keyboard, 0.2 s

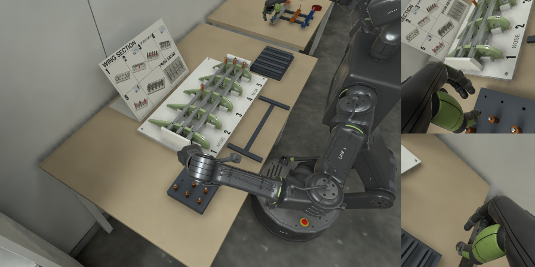R 365 700 1325, 0 100 -1, -90 0 44, 11, tips 15 28 125, 15 65 126, 7 43 74, -10 40 66, -22 39 60. L -17 759 455, -5 100 5, 26 6 -96, 25, tips 15 -27 124, 23 -67 125, 6 -67 125, -10 -40 66, -21 -39 59. Base. Camera 884, 0 78 62, 100 0 0

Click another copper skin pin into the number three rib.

R> s1 x1 L> a1 f29 s13
